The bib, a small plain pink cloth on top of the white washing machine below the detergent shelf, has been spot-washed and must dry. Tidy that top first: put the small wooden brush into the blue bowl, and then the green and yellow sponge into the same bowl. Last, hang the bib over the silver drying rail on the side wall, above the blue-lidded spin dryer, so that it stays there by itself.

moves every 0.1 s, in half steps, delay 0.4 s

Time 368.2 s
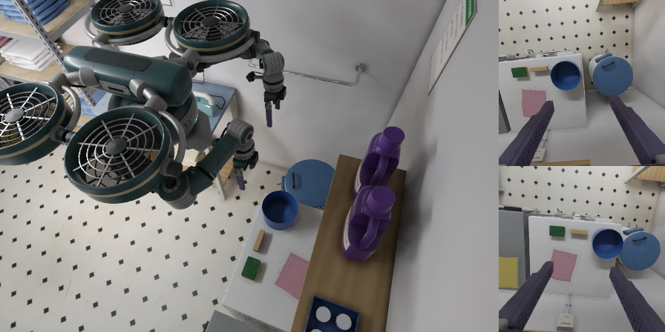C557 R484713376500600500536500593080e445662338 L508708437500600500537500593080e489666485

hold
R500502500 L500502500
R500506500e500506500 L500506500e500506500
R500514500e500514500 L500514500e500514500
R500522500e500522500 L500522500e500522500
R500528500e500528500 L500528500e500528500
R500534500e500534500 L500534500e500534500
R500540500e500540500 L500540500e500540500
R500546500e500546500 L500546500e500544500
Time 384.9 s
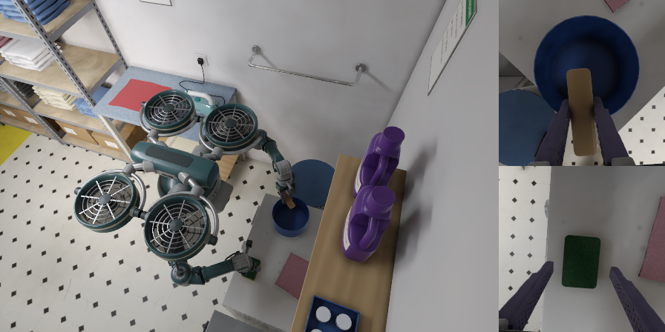C557 R476845338508598519593500463080e417789317 L523830411509598481412499453029e492782470

L527496476500506500500
L539494463500510500500
L543494462501510497500
L541496462501508497500
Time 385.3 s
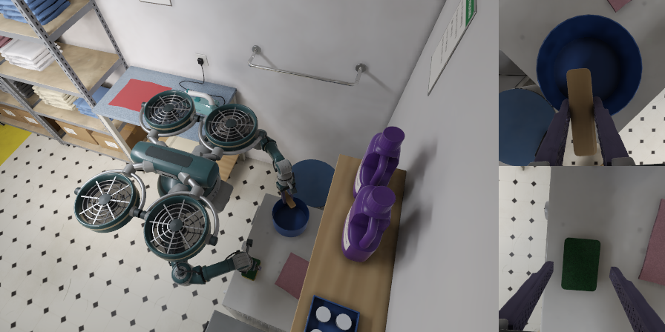C557 R477845339508598519593500463080e417789317 L524830411510598481412500453029e492782470

L537496468499508498500
L522498481
L510498492
hold
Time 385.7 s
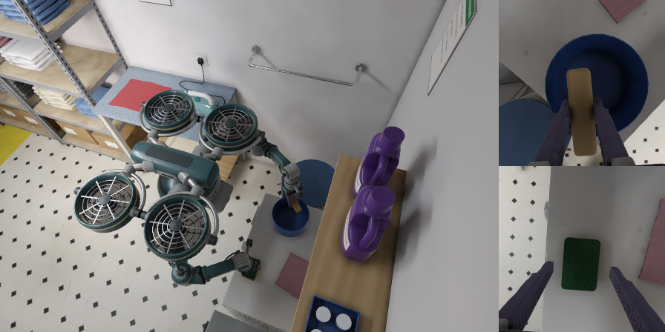C557 R477845339508598519593500463080e417789317 L532829403508598481409499459029e491780455

hold
hold
R501520502502500499500 L500526500
R502542506504500499500 L501554497
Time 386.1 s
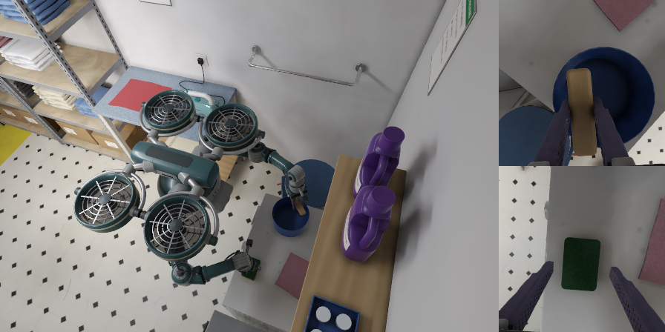C557 R476845339508598519593500463080e417789317 L535829401508598481408500461029e489779449

R500558506506500498500 L499580498499500498500
R501558508506500498500 L501588497
R502550506506500498500 L502590499497500499500
R501538504 L501582497
R501522502 L499566498
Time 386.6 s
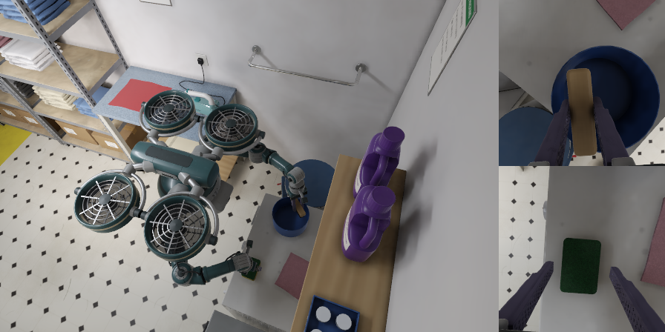C557 R477850339508597521593500463080e417792317 L535835400508598481408500461029e490784450

L499548498
L502524499
L502508499
hold
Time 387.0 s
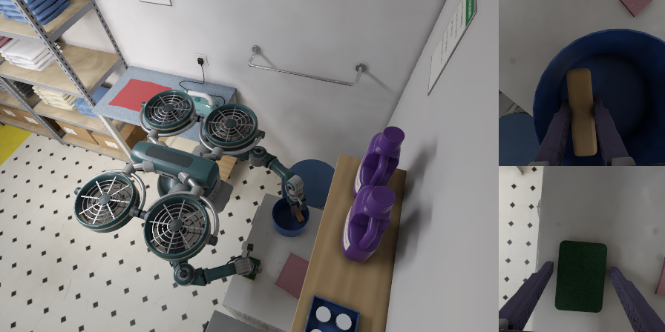C557 R477859340509597524593500463080e417795318 L535851400508598480408500461029e490790450

hold
R500500500502500499497 L500500500500500500512
hold
hold
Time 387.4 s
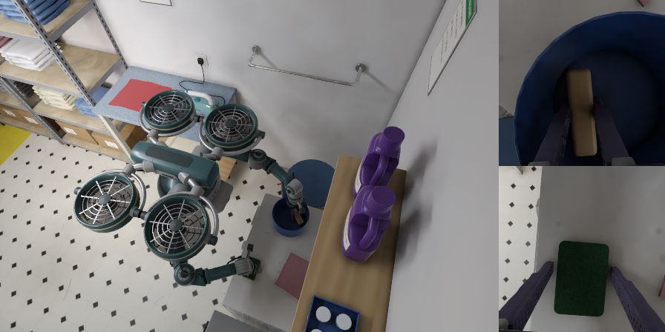C557 R477860340509597524593500463080e417795318 L535857400509598480408500461029e489793449

R500500500500500500496
hold
R500500500500500500497
hold
R500500500500500500497
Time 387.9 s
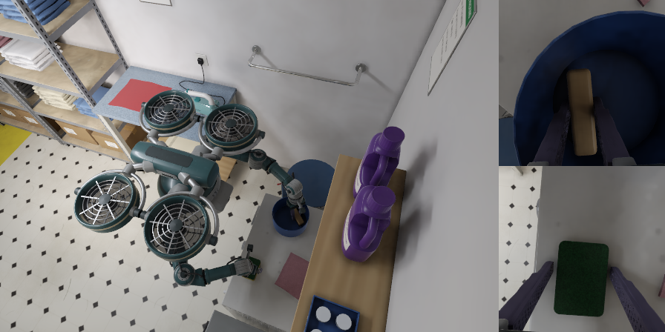C557 R477860340510596524593500463079e417795318 L535857400509597480408500461034e489794449

hold
R500500500500500500497
hold
R500500500500500500497
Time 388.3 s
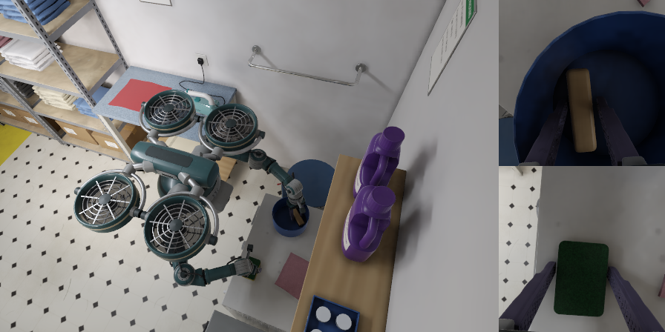C557 R477860340510596524593500463073e417795318 L535857400509598480408500461041e489793449

hold
R500500500500500500497
hold
R500500500500500500497
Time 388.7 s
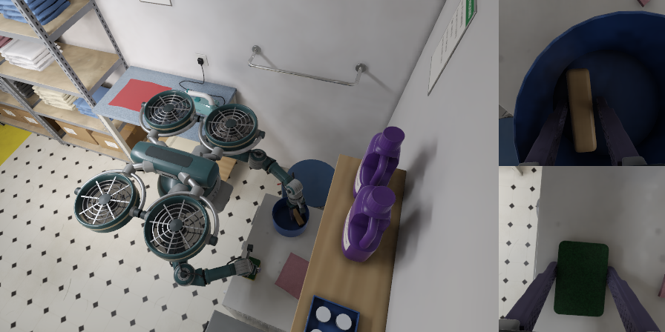C557 R477860340510596524593500463067e417795318 L535857400509597480408500461041e489793449

hold
R500500500500500500497
hold
hold
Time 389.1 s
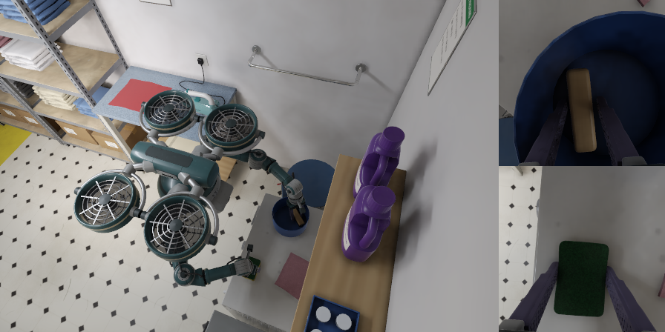C557 R477860340510596524593500463062e417795318 L535857400509598480408500461041e489793449

R500496500 L500494500
R500472500500506500500 L500470500
R502442499500514500500 L500442500
R508414503500522500497 L502416499
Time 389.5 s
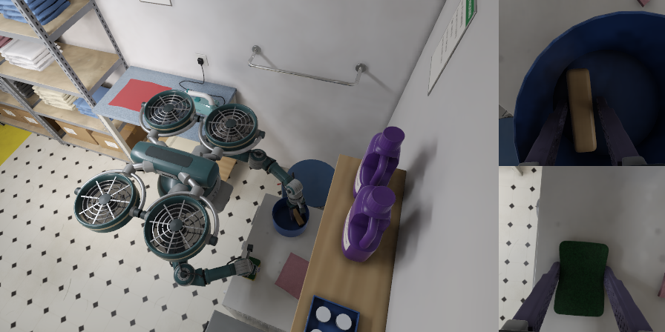C557 R477860340510596524593500463057e417795318 L535857400509597480408500461041e489793449

R513400512500526500496 L501402502
R524400529500528500509 L501394513
R537410546500526500500 L502400527498498501500
R551430566502526499497e559466524 L508422559497490499500
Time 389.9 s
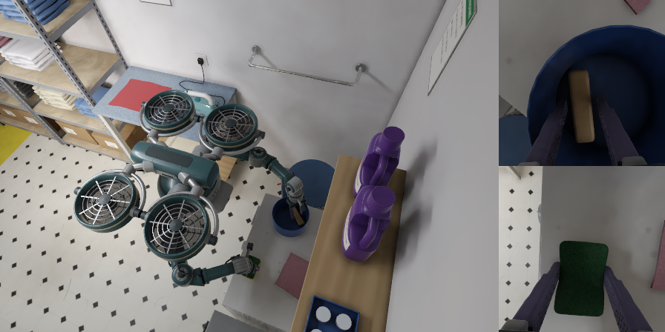C557 R477852340511596524590500457057e416793317 L535850400509597479408500461041e489791450

R561452579502528499500e568470536 L510452586495482498500
R568476587502530499500 L512474607494478496500
R572490590500530500497 L511486612494478496500
R572498590502528499500 L513490611494478496500
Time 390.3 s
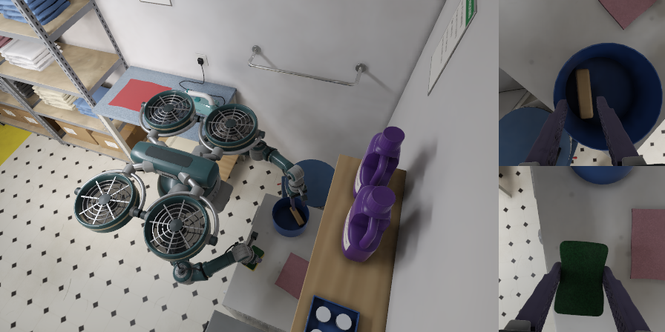C557 R483833347516596521581499441054e420786318 L536830403509597479408500460041e491781453

R572502590501528497497 L513494611495476498500
R571504588501528497500 L512494607495478498500
R571502588499528498500 L511494601495480498500
R569502585499528498500 L511494588495482498500
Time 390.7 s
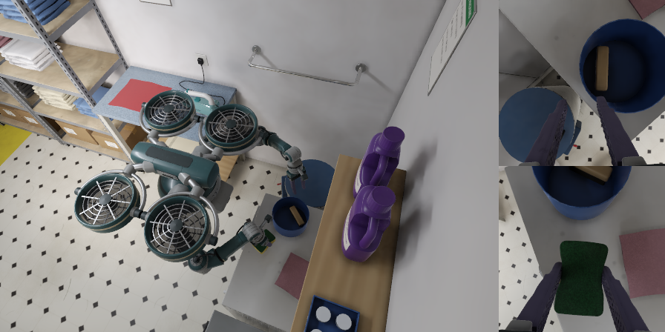C557 R496828364519596518568500426053e434782327 L538824424516596477415501447041e491780474

R565502580501526497500 L508494570496486500500
R557502570501522497500 L503498542497492499500
R548502556501518497500
R529500530
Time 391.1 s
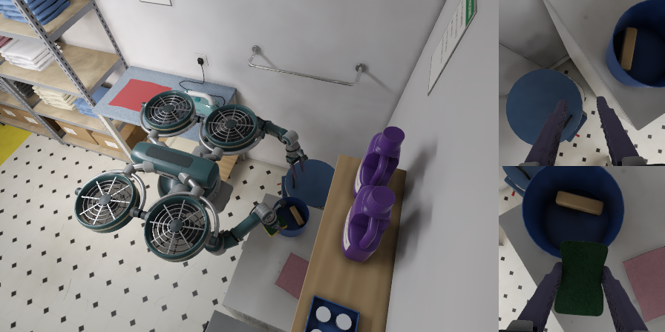C557 R510829382522596514553500415051e448780343 L540823445522594475424500435041e486782491

R513500510499504498500
hold
hold
hold
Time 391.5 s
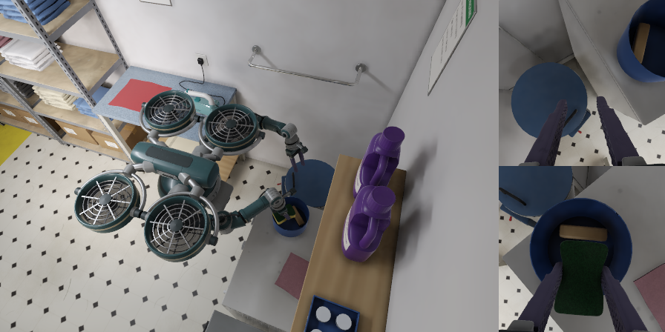C557 R520829395525596511540501408051e455779364 L541822452524594475428500431041e483782497

hold
R500528500
R501556502
R501582502 L500500500
R503590501
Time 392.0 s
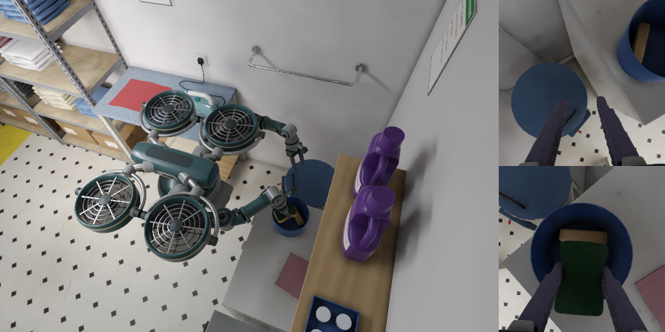C557 R521829395525596511539500408051e455779367 L541822452524594475428500431041e483782497

R503590501
R503584501
R501568502
R502550499
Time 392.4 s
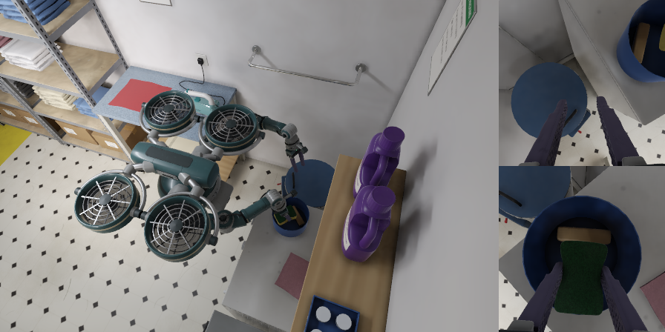C557 R521838396525596511539500408051e455784366 L541822452524594475428500431041e483782497

R500526500
hold
hold
R500500500500500500525
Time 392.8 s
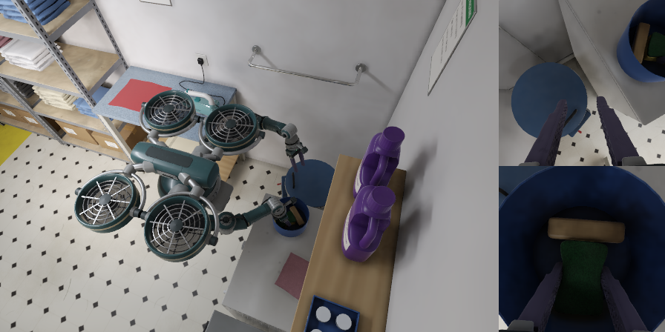C557 R522855396525596511539500408051e455792368 L541822452524594475428500431041e483782497

hold
hold
hold
hold
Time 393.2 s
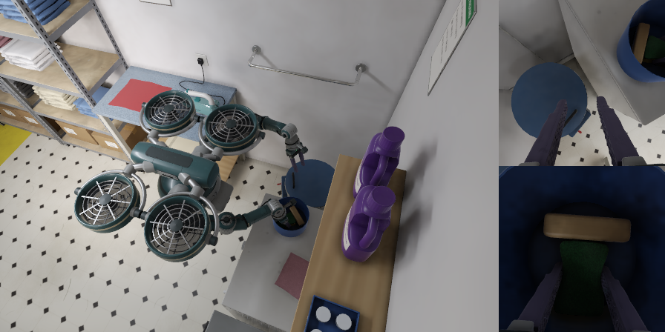C557 R522858396525596511539500408051e455794369 L541822452524594475428500431041e483782497

hold
R500494500
R500470500
R502440499
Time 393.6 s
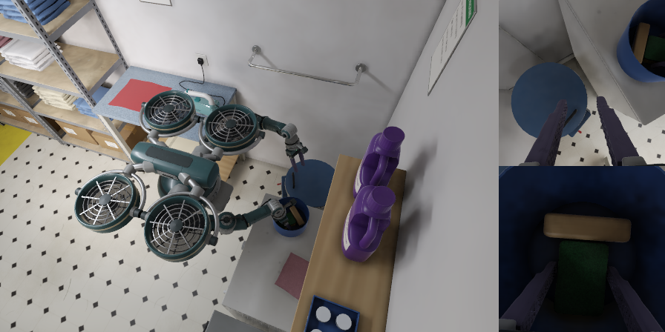C557 R522858396525596511539500408075e455794369 L541822452524594475428500431041e483782497

R502412499
R499396498
R499390486500502500500
R500398468500506500500
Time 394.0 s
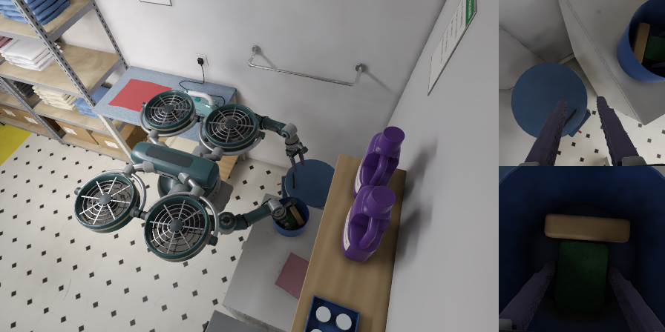C557 R522856396525596511539500408076e455793369 L541822452524594475428500431041e483782497

R501426442500518500500
R501460420500532500500
R500486408500538500500
R501498403500540500500
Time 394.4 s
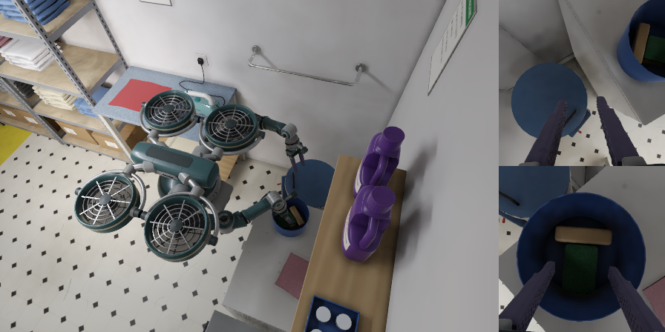C557 R522837395526596511539500408076e455783366 L541822452524594475428500431041e483782497

R503506402499540498500
R501514403499540498500
R500524406499540498500
R497532411499540498500
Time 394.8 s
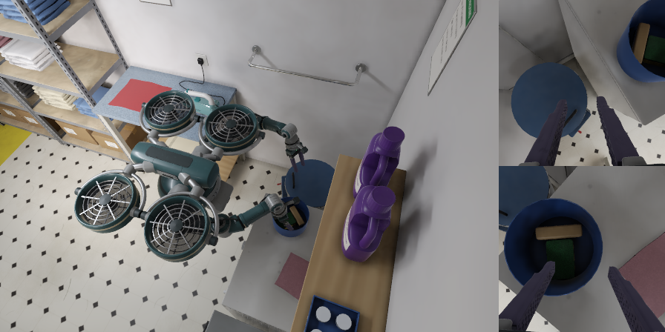C557 R522826381528596506521500402076e454777358 L541822452524594475428500431041e483782497

R497542415499540498500
R494552419499540498500
R492560426499538498500
R492562435499538498500
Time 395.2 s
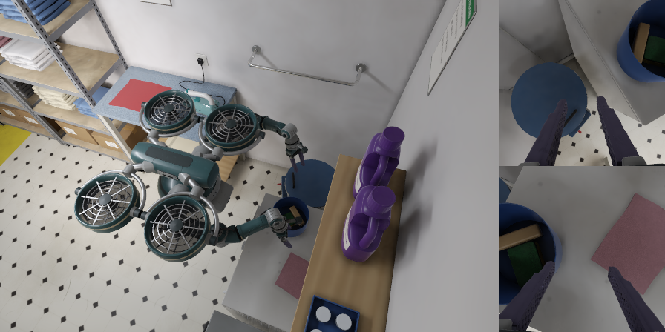C557 R522829362529596498494500400076e451778350 L541822452524594475428500431041e483782497

R493558445500534500500
R494550457500528500500
R497530475499516498500
R498512490
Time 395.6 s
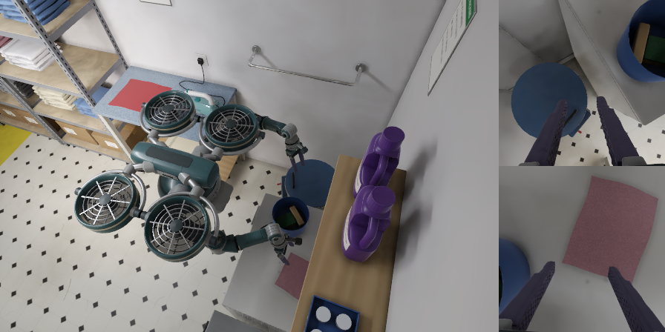C557 R521839345529595490467500406076e449783345 L541822452524594475428500431041e483782497

hold
hold
hold
R500520500500502500500
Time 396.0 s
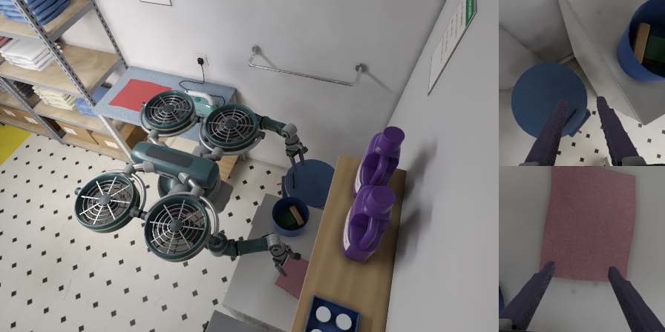C557 R520848337527595485450500414076e448788344 L541822452524594475428500431041e483782497

R499542498500504500500
R499556498500506500500
R499554498500506500500
R502544499
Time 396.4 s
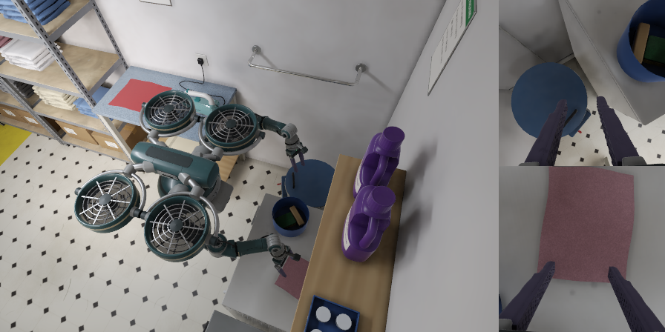C557 R520849336527595485449500414076e448788344 L541822452524594475428500431041e483782497

R501532497500502500500
R500518500
hold
R498508501
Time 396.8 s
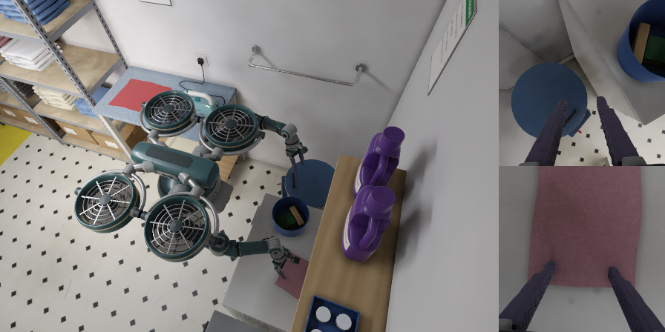C557 R520860336526595484446500416076e449794347 L541822452524594475428500431041e483782497

hold
hold
hold
R484508513501494502500
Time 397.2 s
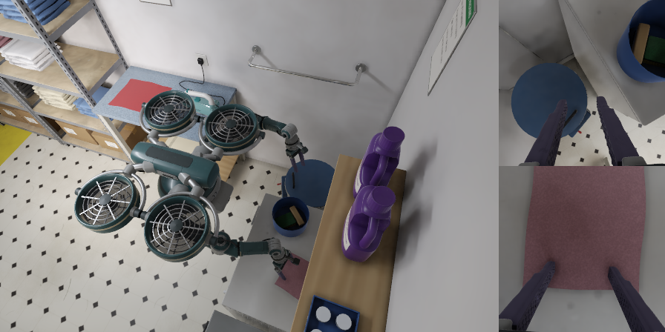C557 R520861336526595483446500416076e450795348 L541822452524594475428500431041e483782497

R467508526501488502500
R448508537501480502500
R434508545503476503500
R426508546504474505500
R421508544504474505500
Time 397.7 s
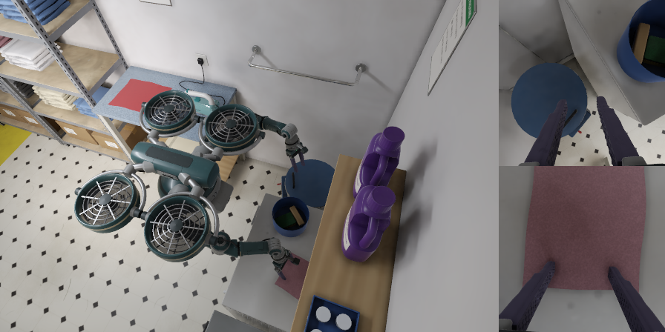C557 R520861336526595483447500415076e449795347 L541822452524594475428500431041e483782497

R420506542503474507500
R416506539503474507500
R417508535503474507500
R418508528503474507500
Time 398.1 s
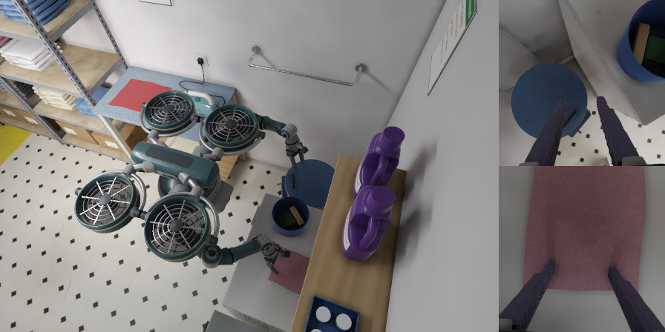C557 R509861344528595487460500408076e440794334 L541822452524594475428500431041e483782497

R427506522503478507500
R440506517503482507500
R463506510
R483506505
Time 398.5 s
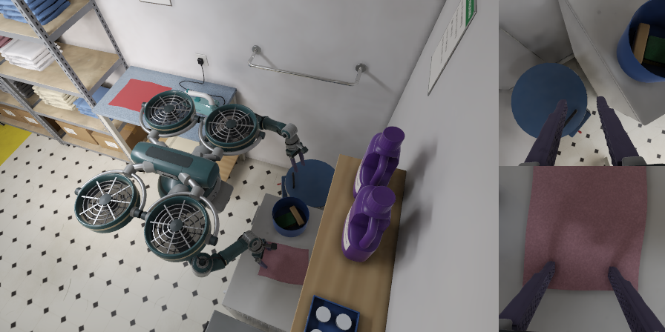C557 R494861351528596493476500403076e432793325 L541822452524594475428500431041e483782497

hold
hold
R494480500 L484502474500506500504
R492452497 L468504446501512502500
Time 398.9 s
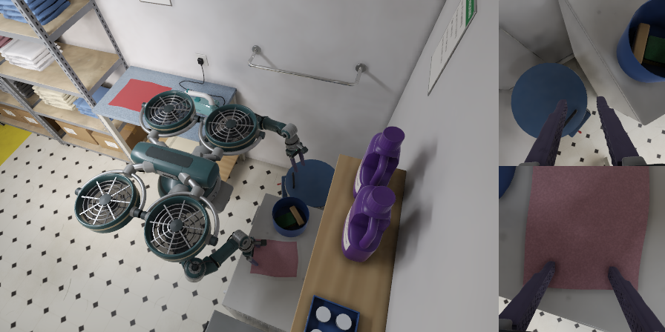C557 R484861354526597497489500401076e426793321 L541822452524594475428500431041e483782497

R493424477500500500500 L454506419503518501500
R494416453e471454481 L448506406502522499500e512494476
R489432423499502498500 L442508400500524500500
R485452401498504494500 L441508398501524502500
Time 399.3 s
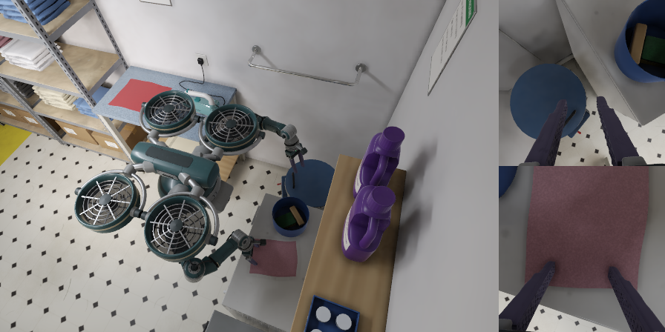C557 R483859354525597497489500401076e426792321 L539822449523594474426500433041e483782497

R480466388498506494500 L440508397501526502500
R481470385500506494500 L440508397501526502500
R483470384500506494500 L441506398498526501500
R481470385498506494500 L441506398498524501500
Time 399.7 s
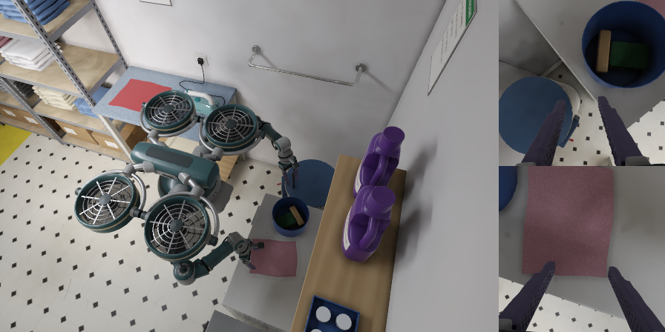C557 R481845343526597497488500401076e420785318 L529824430519594473417501444045e486781492

R482472387498506494500 L441508398500524500500
R482474393498504494500 L441508398501524502500
R485478407498504494500 L441508398501526502500
R489482427 L441508398500526500500
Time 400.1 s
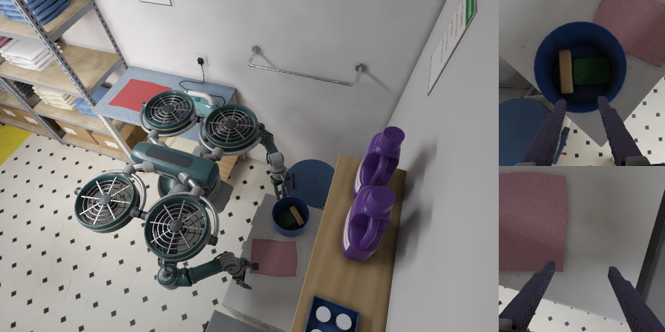C557 R477838321530595496484501401076e406784313 L518825410514594470408501460045e490782480

R494490457497502499500 L443514402500524500500
L443524404500524500500
R499500498 L447540407500524500500
L449554413498524501500
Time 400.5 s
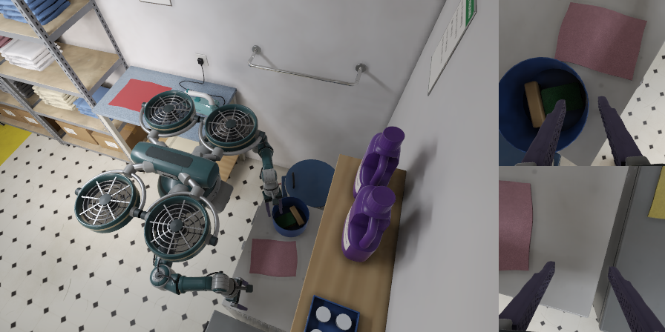C557 R474834301533594494481501402076e400783313 L506827390508595469403500476045e492782464

L454566419498524501500
L458570426500522500500
L463564437500520500500
L470554450499518498500
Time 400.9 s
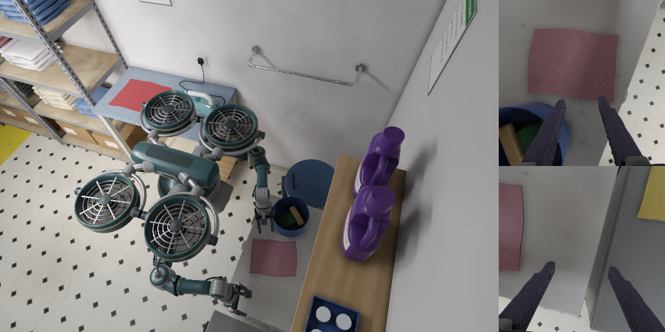C557 R473833297533594493481500402076e400783313 L495833370502595469400500493045e489783446

L484534470
L495514487497504499500
hold
hold
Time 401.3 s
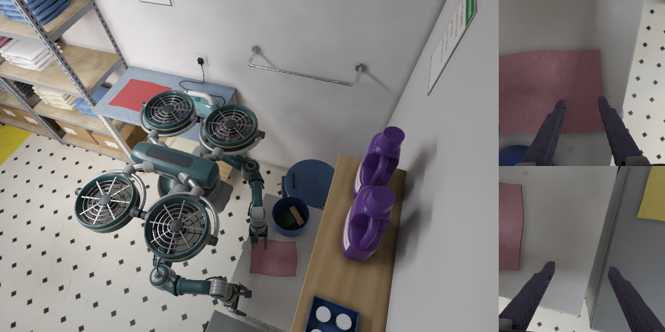C557 R473833297533594493481500402076e399783313 L486846356497595470400499508045e481789431

hold
L500522500
L500542500
L500556500
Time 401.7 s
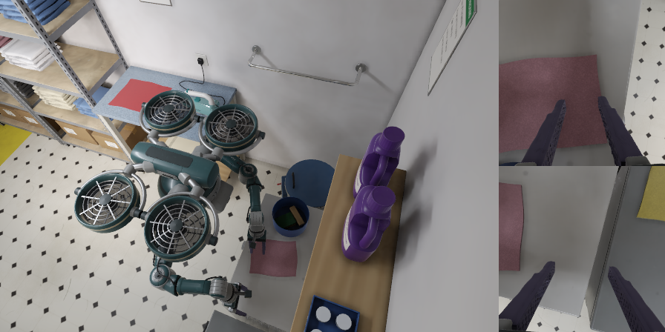C557 R473833297533594493481500402076e399783313 L485849354497595469401500511045e478791427

L500554500
L500546500
L500532500
L502516499
